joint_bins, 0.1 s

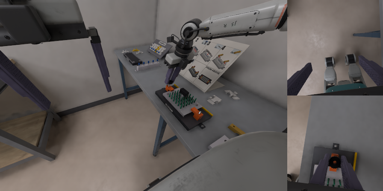R joints -33 128 28 99 -66 65 -154, 497 -375 89, 20 0 -98, 0 -100 0, 31. L joints 111 14 -68 90 -67 115 -94, 371 31 248, 0 0 -100, 0 -100 0, 128. Torso joints 280. Base. Head -26 43. Camera 145 -36 405, 66 -32 -68, -44 -90 0

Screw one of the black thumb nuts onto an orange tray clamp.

127 128 128 128 128 127 128 0 128 128 128 128 128 128 128 255 128 128 128 128 128 128
